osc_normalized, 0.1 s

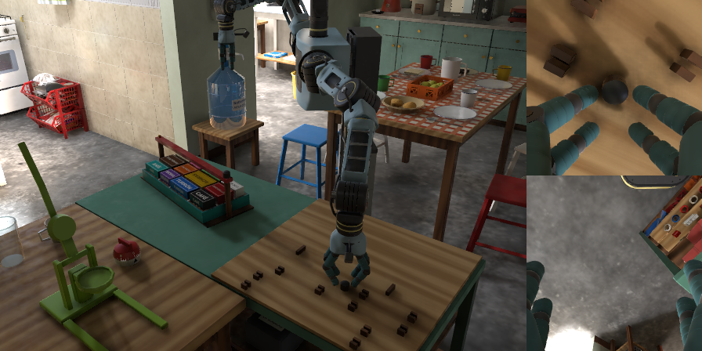R 384 -260 305, 0 0 -100, 0 100 0, 112, tips 19 -66 131, 19 66 131, -19 66 131, -19 -66 131. L 59 775 31, 1 0 -100, 99 -16 1, 28, tips 19 23 131, 19 -21 130, -19 -21 131, -19 21 130. Base. Camera 250 1709 779, 0 -89 -45, -100 1 -2

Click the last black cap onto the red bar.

[0.000, 0.000, 0.000, 0.000, 0.000, 0.000, -1.00, 0.000, 0.000, 0.000, 0.000, 0.000, 0.000, 0.000, 0.000, 0.000, 0.000, 0.000, 0.000, 0.000, 0.001, -0.003, 0.000, 0.000, 0.000, 0.46, 0.000, 0.000, 0.000, 0.000, 0.000, 0.000, 0.000, 0.000, 0.000, 0.000, 0.000, 0.000, 0.000, 0.000, 0.000]
